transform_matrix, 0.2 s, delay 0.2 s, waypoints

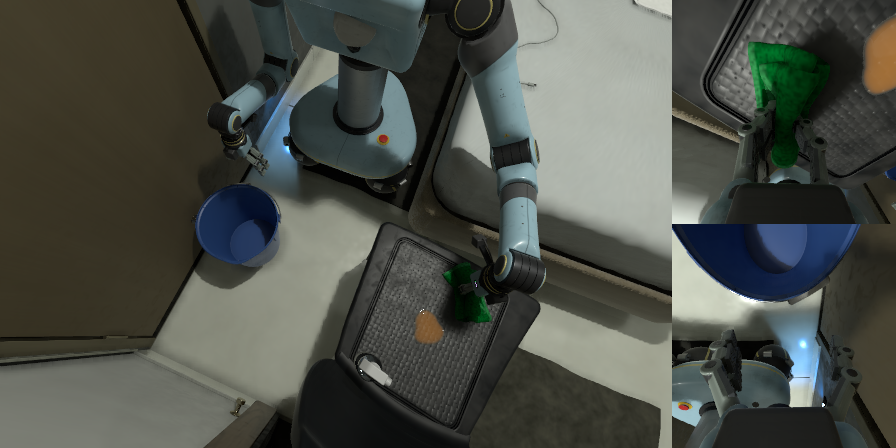R 401 -242 358, 0 0 -100, 0 -100 0, 104. L 552 495 457, 1 0 -100, 51 -86 0, 13. Camera 781 216 1263, -31 -12 -94, -38 93 1
right matrix: 1.000 0.000 -0.004 0.401 0.000 -1.000 -0.001 -0.242 -0.004 0.001 -1.000 0.358; gripper: 0.104
left matrix: 0.858 0.513 0.008 0.552 0.513 -0.858 0.002 0.495 0.008 0.002 -1.000 0.457; gripper: 0.013

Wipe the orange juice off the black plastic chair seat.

right matrix: 1.000 0.000 0.000 0.402 0.000 -1.000 0.000 -0.242 0.000 0.000 -1.000 0.359
left matrix: 0.861 0.509 0.001 0.558 0.509 -0.861 0.004 0.492 0.003 -0.003 -1.000 0.452; gripper: 0.007
